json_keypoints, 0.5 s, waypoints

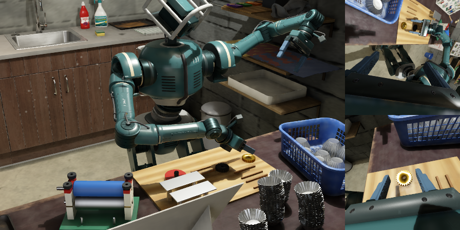R 386 146 74, -7 80 -59, 100 9 0, 63. L 264 420 346, 10 -61 -79, -2 -79 61, 110. Base. Camera 1522 -715 851, -82 39 -42, 43 90 0
{"right": {"points": [394.6, 49.7, 145.0, 344.4, 142.2, 74.0, 426.9, 149.9, 74.1]}, "left": {"points": [252.1, 492.8, 440.2, 262.6, 368.2, 385.6, 265.4, 471.0, 306.1]}, "base": [0.0, 0.0, 0.000]}

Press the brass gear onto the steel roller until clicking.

{"right": {"points": [392.8, 57.6, 129.3, 340.2, 150.0, 58.2, 428.1, 157.9, 58.3]}, "left": {"points": [253.4, 492.6, 440.6, 262.7, 368.1, 385.6, 266.3, 471.1, 306.4]}, "base": [0.1, 0.1, -0.001]}
